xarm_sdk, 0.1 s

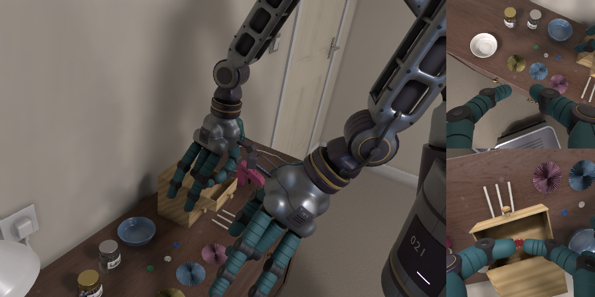R 616 -367 152, 6 5 -100, 82 57 8, 10, tips 0 -23 208, 37 132 228, 0 16 212, -37 132 229. L 629 -47 247, 51 -21 -83, -32 -95 4, 32, tips 0 31 232, 37 -162 209, 0 -29 235, -37 -162 209. Camera 822 487 799, -22 -83 -51, -98 19 10
right.set_servo_cartesian([615.7, -367.3, 152.0, 175.7, -0.3, 125.0])
right.set_gripper_position(43)
right.move_thumb(0.0, -22.8, 207.7)
right.move_index(36.8, 132.0, 228.4)
right.move_middle(0.0, 15.8, 212.0)
right.move_ring(-36.8, 131.7, 228.5)
left.set_servo_cartesian([629.1, -46.9, 246.7, 177.1, -33.6, -17.1])
left.set_gripper_position(134)
left.move_thumb(0.0, 31.2, 232.1)
left.move_index(36.8, -161.5, 209.1)
left.move_middle(0.0, -28.8, 234.6)
left.move_ring(-36.8, -161.5, 209.1)

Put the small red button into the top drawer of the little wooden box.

right.set_servo_cartesian([615.8, -367.3, 137.5, 175.3, -0.1, 125.0])
right.set_gripper_position(0)
right.move_thumb(0.0, -20.2, 206.0)
right.move_index(36.9, 132.6, 228.1)
right.move_middle(0.0, 11.2, 210.0)
right.move_ring(-36.9, 132.3, 228.2)
left.set_servo_cartesian([629.1, -47.0, 246.7, 177.1, -33.6, -17.1])
left.set_gripper_position(133)
left.move_thumb(0.0, 31.3, 232.1)
left.move_index(36.9, -165.2, 205.6)
left.move_middle(0.0, -28.4, 235.0)
left.move_ring(-36.9, -165.2, 205.6)
